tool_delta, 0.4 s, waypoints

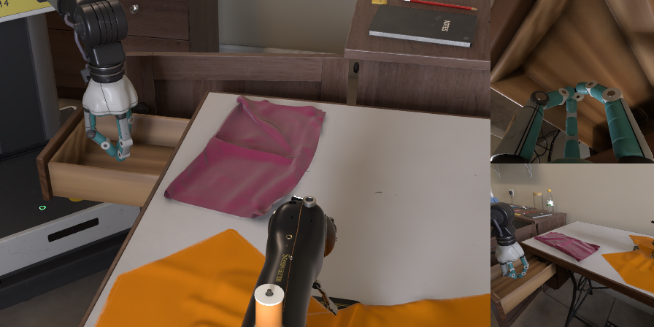R -239 755 1216, 1 100 -1, 100 0 9, 9, tips 0 -4 145, 15 7 146, -15 8 146. Camera 1458, 0 54 84, 100 0 0

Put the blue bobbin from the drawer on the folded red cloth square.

R499501394500500500491t500504498i488496494m512495495
